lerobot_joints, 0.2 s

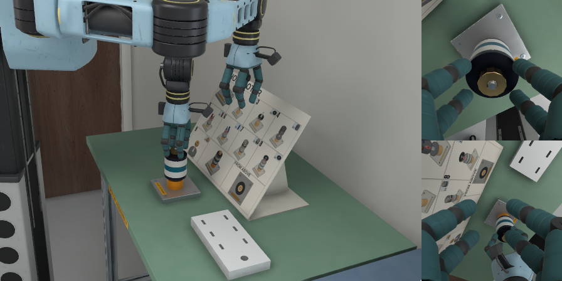R joints 89 31 -89 96 -91 91 16, 479 -91 300, 0 0 -100, -66 -76 0, 28, tips 19 -22 131, 19 22 131, -19 22 131, -19 -21 131. L joints 79 12 -111 104 -107 71 -7, 330 -19 131, 0 0 -100, -25 -97 0, 39, tips 19 28 131, 19 -28 131, -19 -28 131, -19 28 131. Torso joints 853. Base. Camera 307 -1137 677, 9 90 -42, 100 -8 5
{"right_j1.pos": 89.3, "right_j2.pos": 31.0, "right_j3.pos": -89.0, "right_j4.pos": 95.8, "right_j5.pos": -90.7, "right_j6.pos": 90.7, "right_j7.pos": 15.7, "right_grip.pos": 25, "right_thumb_x.pos": 18.5, "right_thumb_y.pos": -22.1, "right_thumb_z.pos": 130.7, "right_index_x.pos": 18.6, "right_index_y.pos": 21.7, "right_index_z.pos": 130.8, "right_middle_x.pos": -18.6, "right_middle_y.pos": 21.8, "right_middle_z.pos": 131.0, "right_ring_x.pos": -18.6, "right_ring_y.pos": -21.4, "right_ring_z.pos": 131.2, "left_j1.pos": 78.9, "left_j2.pos": 12.0, "left_j3.pos": -110.7, "left_j4.pos": 104.4, "left_j5.pos": -107.1, "left_j6.pos": 71.1, "left_j7.pos": -7.0, "left_grip.pos": 35, "left_thumb_x.pos": 18.5, "left_thumb_y.pos": 28.0, "left_thumb_z.pos": 131.4, "left_index_x.pos": 18.6, "left_index_y.pos": -27.5, "left_index_z.pos": 131.2, "left_middle_x.pos": -18.6, "left_middle_y.pos": -28.3, "left_middle_z.pos": 131.2, "left_ring_x.pos": -18.6, "left_ring_y.pos": 27.7, "left_ring_z.pos": 130.9, "t1.pos": 853.0, "forward.pos": 0.0, "left.pos": 0.0, "turn_left.pos": 0.0}

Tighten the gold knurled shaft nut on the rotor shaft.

{"right_j1.pos": 89.3, "right_j2.pos": 31.0, "right_j3.pos": -89.0, "right_j4.pos": 95.8, "right_j5.pos": -90.7, "right_j6.pos": 90.7, "right_j7.pos": 15.7, "right_grip.pos": 25, "right_thumb_x.pos": 18.5, "right_thumb_y.pos": -23.0, "right_thumb_z.pos": 130.8, "right_index_x.pos": 18.6, "right_index_y.pos": 22.3, "right_index_z.pos": 130.8, "right_middle_x.pos": -18.6, "right_middle_y.pos": 21.9, "right_middle_z.pos": 131.0, "right_ring_x.pos": -18.6, "right_ring_y.pos": -21.7, "right_ring_z.pos": 131.3, "left_j1.pos": 78.3, "left_j2.pos": 12.1, "left_j3.pos": -110.6, "left_j4.pos": 105.6, "left_j5.pos": -107.9, "left_j6.pos": 71.7, "left_j7.pos": -1.2, "left_grip.pos": 36, "left_thumb_x.pos": 18.3, "left_thumb_y.pos": 28.7, "left_thumb_z.pos": 131.2, "left_index_x.pos": 18.6, "left_index_y.pos": -28.0, "left_index_z.pos": 131.1, "left_middle_x.pos": -18.6, "left_middle_y.pos": -28.0, "left_middle_z.pos": 131.4, "left_ring_x.pos": -18.6, "left_ring_y.pos": 27.5, "left_ring_z.pos": 131.2, "t1.pos": 853.0, "forward.pos": 0.0, "left.pos": 0.0, "turn_left.pos": 0.0}
